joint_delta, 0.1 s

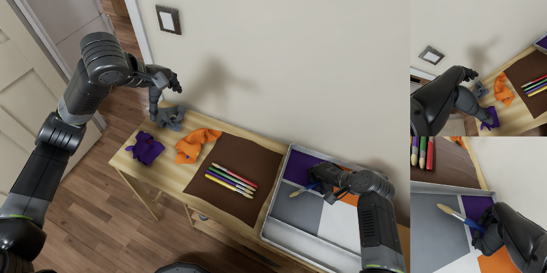R joints 66 36 -61 50 92 -59 -47, 629 -278 855, 0 0 -100, 65 76 0, 4, tips 18 33 106, 19 59 108, 7 45 64, -10 42 57, -22 41 52. L joints 83 33 -39 104 55 -115 45, 498 189 1184, 0 0 -100, -100 0 0, 96, tips 15 12 123, 21 -106 124, 4 -106 125, -13 -107 122, -28 -104 102. Torso joints 310. Base. Camera 182 -123 1613, 50 31 -81, 47 -88 -5

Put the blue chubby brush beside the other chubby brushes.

R507502502504499492506496t500502499i501496498m500500501r500499501l500500500 B500500500
